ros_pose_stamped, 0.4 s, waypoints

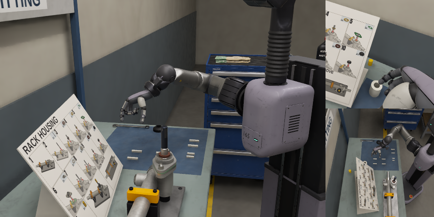R 396 -308 158, 34 40 -85, 76 -65 0, 39, tips 12 4 104, 12 75 105, 6 36 62, -8 33 56. Base. Camera 782 759 572, -41 -86 -31, -90 43 -1
pose: {position: {x: 0.3960, y: -0.3075, z: 0.1582}, orientation: {x: -0.873, y: -0.403, z: -0.249, w: 0.115}}
gripper: {position: 0.0395}
thumb: {thumb_x: 0.0125, thumb_y: 0.0038, thumb_z: 0.1045}
index: {index_x: 0.0123, index_y: 0.0754, index_z: 0.1052}
middle: {middle_x: 0.0055, middle_y: 0.0364, middle_z: 0.0622}
ring: {ring_x: -0.0080, ring_y: 0.0334, ring_z: 0.0558}
base: {forward: 0.0000, left: 0.0000, turn_left: 0.000}

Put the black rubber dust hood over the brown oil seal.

pose: {position: {x: 0.3227, y: -0.4400, z: 0.1168}, orientation: {x: -0.945, y: -0.183, z: -0.265, w: 0.051}}
gripper: {position: 0.0455}
thumb: {thumb_x: 0.0125, thumb_y: -0.0007, thumb_z: 0.1045}
index: {index_x: 0.0122, index_y: 0.0800, index_z: 0.1052}
middle: {middle_x: 0.0054, middle_y: 0.0371, middle_z: 0.0621}
ring: {ring_x: -0.0080, ring_y: 0.0334, ring_z: 0.0559}
base: {forward: 0.0000, left: 0.0001, turn_left: 0.001}
